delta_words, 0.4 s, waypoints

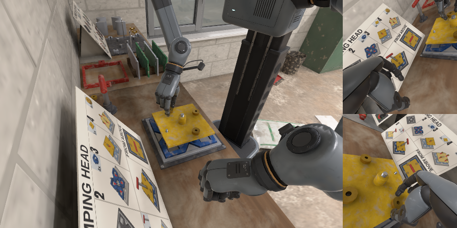R 2 463 553, -1 100 0, -47 0 -88, 17, tips 18 23 123, 26 70 125, 6 44 66, -13 42 59. L 114 409 203, 0 100 0, 97 0 -24, 24, tips 17 -19 124, 26 -74 125, 6 -44 75, -13 -41 66. Camera 1324, 2 66 75, 100 -2 0

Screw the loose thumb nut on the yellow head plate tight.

R down 1 near 2 ccw 51 open 1t500500500i500499500m500500508r500499507 L right 1 near 1 tipaway 0 open 1t500500500i500501500m500500500r500500499
